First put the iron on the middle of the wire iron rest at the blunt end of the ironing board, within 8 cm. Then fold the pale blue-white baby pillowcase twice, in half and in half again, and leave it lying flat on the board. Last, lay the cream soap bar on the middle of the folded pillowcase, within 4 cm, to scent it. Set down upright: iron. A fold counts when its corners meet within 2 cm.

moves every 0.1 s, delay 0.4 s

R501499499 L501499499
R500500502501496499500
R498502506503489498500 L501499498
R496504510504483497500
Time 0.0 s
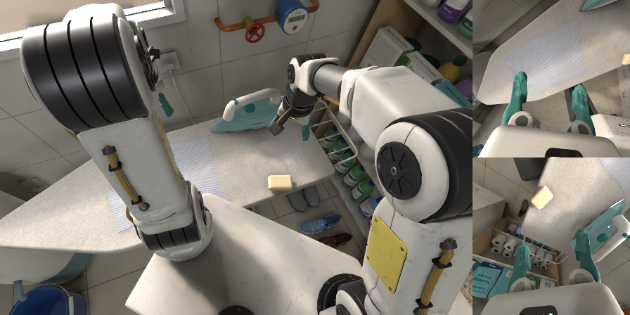C561 R535636346500600500409500542072e546547277 L446631361500600500591500458072e468540296

R496504512504480497500
R496504513504480497500
R496504513505480497500
R496504513505480496500
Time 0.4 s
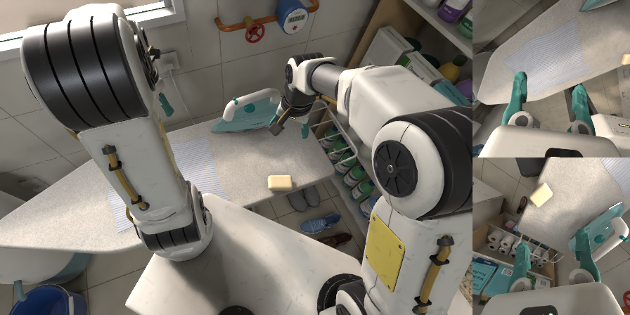C561 R534637348502600502406501534072e545548278 L447631361500600500591500458072e468540296

R496504513505480496500
R496504513505480496500
R496505513505480497500
R496504513505480497500
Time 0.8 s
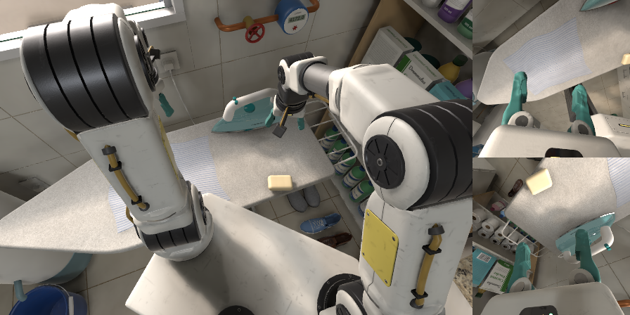C561 R532639353505600508400504509072e545550281 L447631361500600500591500458072e468540296

R496504513505480497500
R496504513504480497500
R495504513505480497497
R495504513505480497500
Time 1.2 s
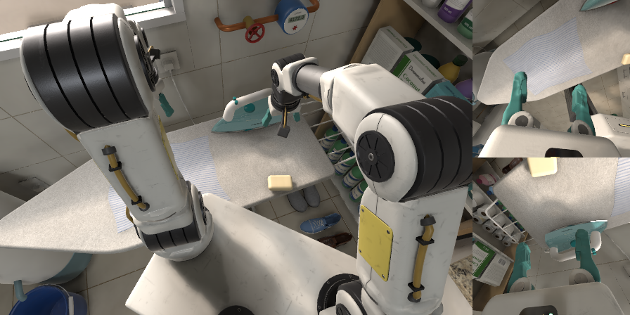C561 R531641359506599515402509483072e544551283 L447631361500600500591500458072e468540296

R495504513505480496500
R495503513505480496500
R496504513505480496500
R496504513505480497500
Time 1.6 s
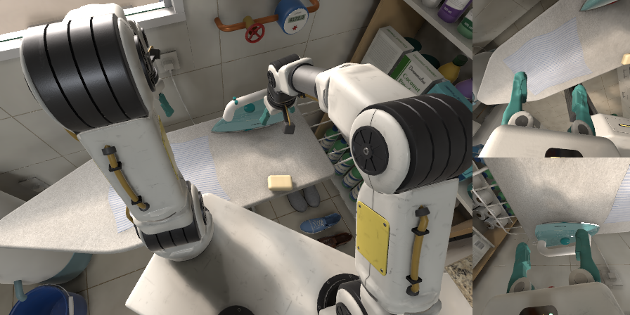C561 R529643364505597522410515458072e544553286 L447631361500600500591500458072e468540296

R496504513504480497500
R495503513504480497500
R495504513505480497500
R495504512505480497500
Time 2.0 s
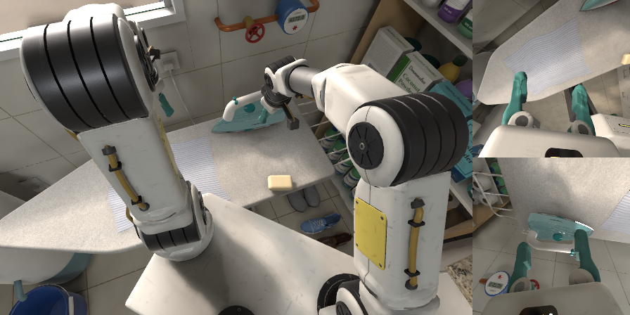C561 R527645370504596529425522437069e545556289 L447631361500600500591500458072e468540296

R495504512505481497500
R495504512505480497500
R495503513505480497500
R495504513505480497500
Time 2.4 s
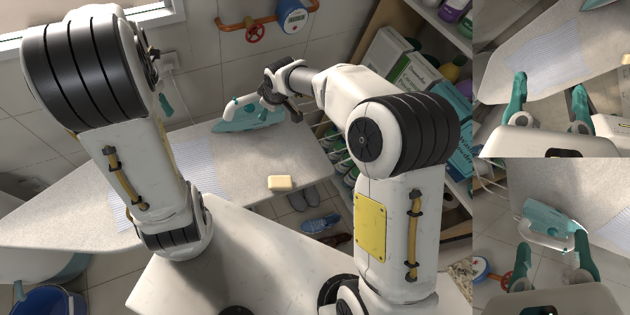C561 R525647375499594535446529421069e546558292 L447631361500600500591500458072e468540296

R496503513505481497500
R495504512505480497500
R495504512505480496497
R495504512504480497500
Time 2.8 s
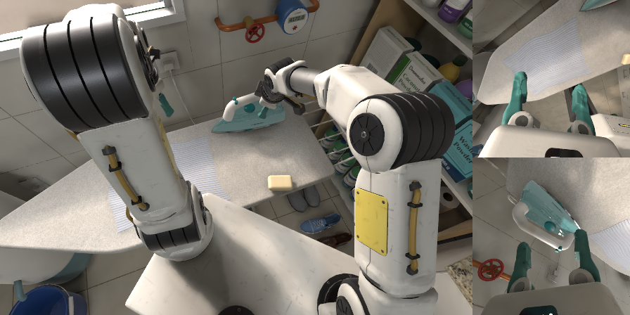C561 R523649381494592539469535412069e549562295 L447631361500600500591500458072e468540296

R495504513504480497500
R496504513505480497500
R495504512505480497500
R495503511505481497500
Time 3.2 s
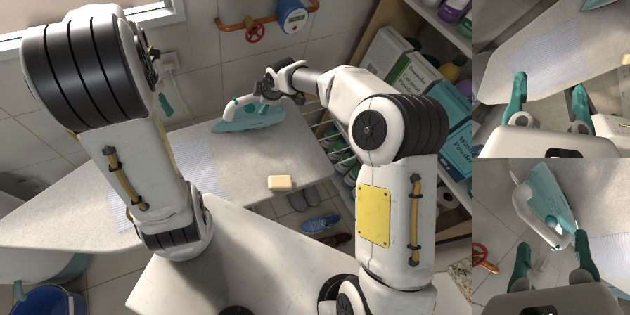C561 R521651386487590542495541409069e552566299 L447631361500600500591500458072e468540296

R495503511504481497500
R496502508504486498500
R499501504
R500500500501498500500
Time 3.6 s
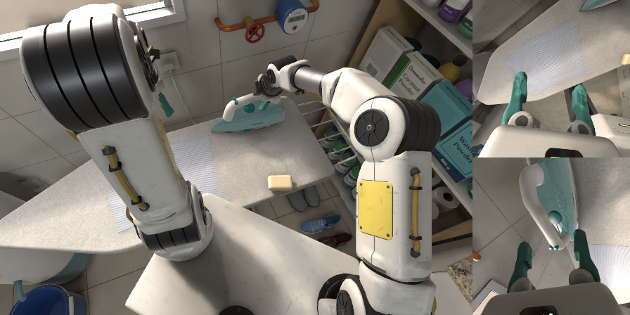C561 R518652391480588542521546414066e555572303 L447631361500600500591500458072e468540296

hold
hold
R498508503
R496519509
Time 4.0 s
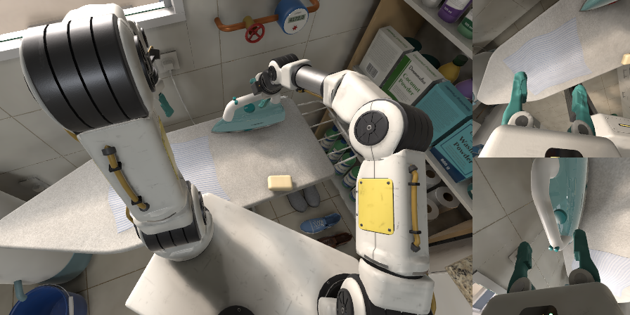C562 R517654394476587542535548420066e558577305 L447631361500600500591500458072e468540295

R494527513
R493527513500501500500
R494525511
R494522509
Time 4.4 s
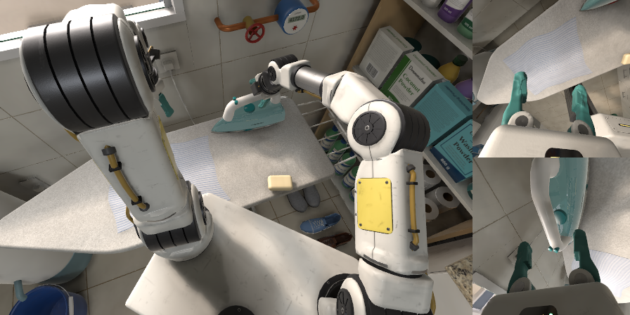C561 R517655395476588542535548420066e557578306 L447631361500600500591500458072e468540296

R496519508
R496517507
R498511504
hold
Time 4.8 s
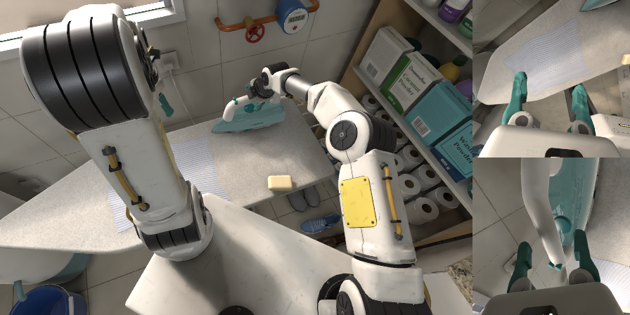C562 R514666400476588541535547419066e553590310 L447631361500600500591500458072e468540295

hold
R501499499501500500460
R501499499501500500460
R501499499500500500460
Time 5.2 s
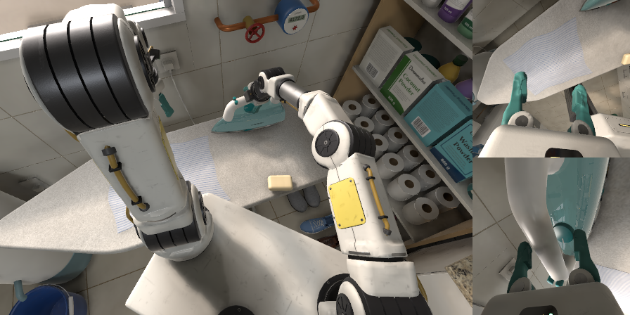C562 R512672403476588541535548419066e550599311 L447631361500600500591500458072e468540295

hold
R500498498500500500460
R500499498500500500466
hold
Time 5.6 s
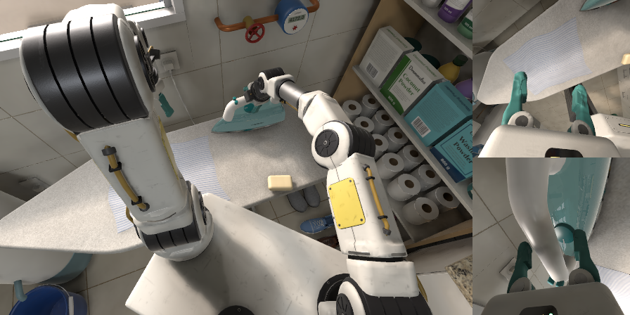C561 R513672403476587542535548420065e550599311 L447631361500600500591500458072e468540295

hold
hold
hold
hold
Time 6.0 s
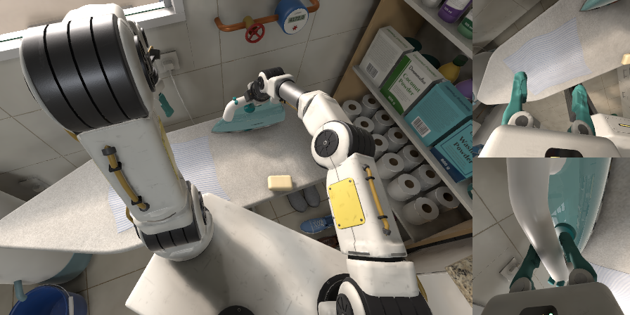C562 R512672403476588542535548419026e549599311 L447631361500600500591500458072e468540295

hold
R501486497
R502473497
R507461497501502501500
R514461497502506501500
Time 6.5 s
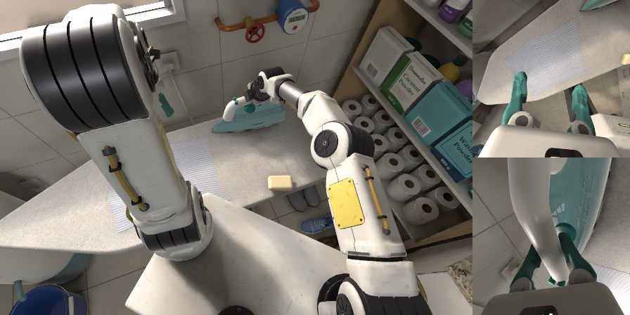C562 R513672403476588542535548419022e549600311 L447631360500600500591500458072e468540295

R523467494501512500500
R530477494500517499500
R535486493500520500500
R538493493500521500500
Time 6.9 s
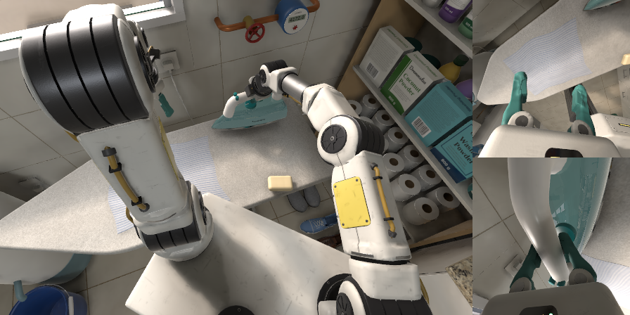C562 R514664402476588542533548419022e551594310 L447631360500600500591500458072e468540294

R539495492500521500500
R540495492499521499500
R539495491500521499500
R539495491499521499500
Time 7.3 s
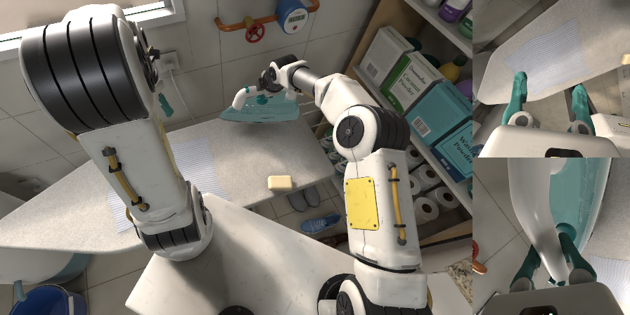C562 R525658401486587547514549414022e554583307 L447631360500600500591500458072e468540295

R539496491500521500500
R539495491499521500500
R538496491500520500500
R538495491500521500500
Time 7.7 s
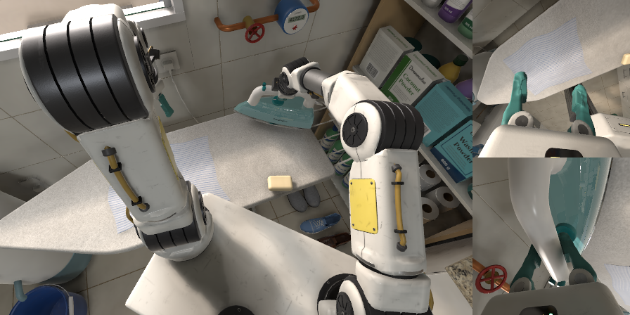C562 R539658399500587549489549413022e554577305 L446631360500600500591500458072e468540295

R539496491500521500500
R539496491499521499500
R539496491499521500500
R538496491500521500500
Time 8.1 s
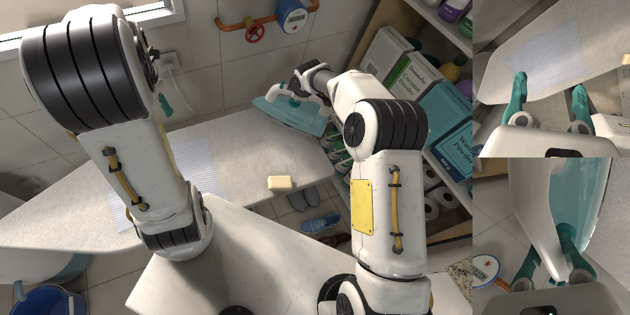C562 R554659397513587547466548420022e553575303 L446631360500600500591500458072e468540295

R538496491500521500500
R538496490500520499500
R538496490500520500500
R537497490500520500500
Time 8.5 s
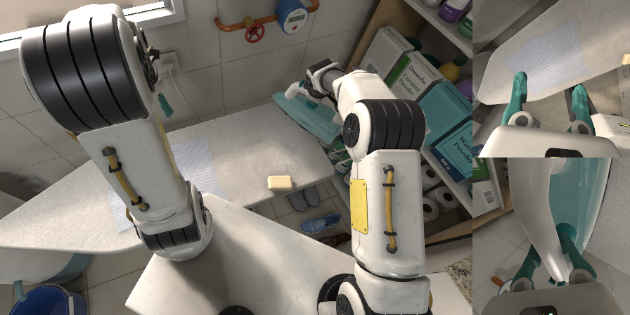C562 R569659394526588541444548432022e553575304 L446631360500600500591500458072e468540295

R536498491500521500500
R532502492500520500500
R526509493501515500500
R519516494501510500500
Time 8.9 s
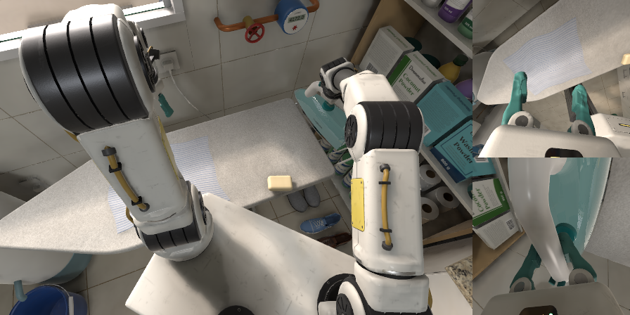C562 R583659392536588532428548450022e555577305 L446631360500600500591500458072e468540295

R511522495
R505524496
R501521496
R499515497
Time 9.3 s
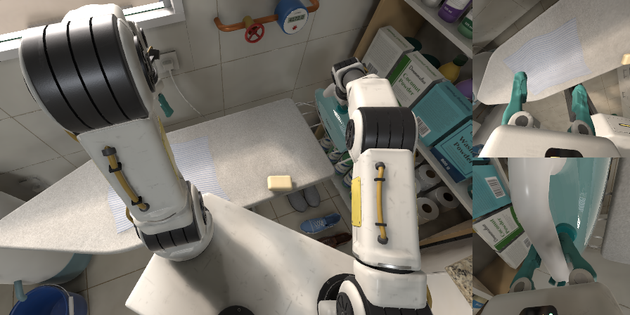C562 R595663390543587523418548469022e557583307 L446631360500600500591500458072e468540295

R498510497
R498509498
R499505498
R500504498
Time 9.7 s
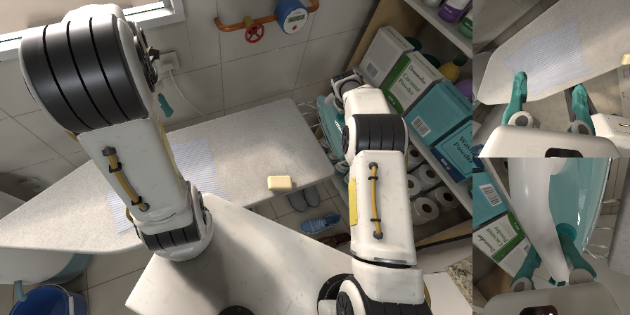C562 R597673389544587522417549471022e558590309 L446631360500600500591500458072e468540295

hold
R501503498499500502500
hold
hold
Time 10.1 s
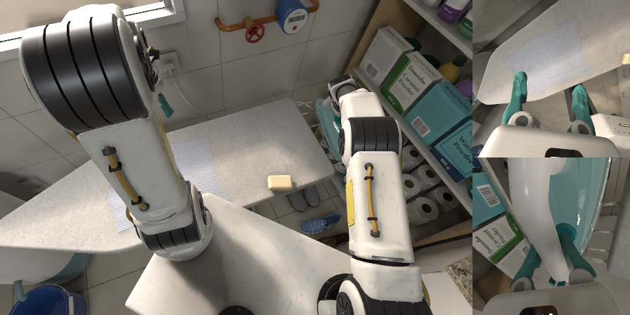C561 R597675390545587522418550471022e559593311 L446631361500600500591500458072e468540296

hold
R501503498
hold
hold
